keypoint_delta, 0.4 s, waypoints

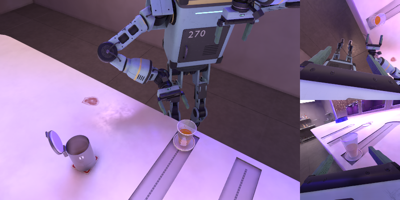R 128 752 676, 32 21 -93, -95 1 -32, 110. L 328 425 763, 0 100 0, -98 0 -19, 110. Camera 857, 0 71 70, 100 0 0

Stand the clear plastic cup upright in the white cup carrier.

R498499502500502500500502500 L500499499
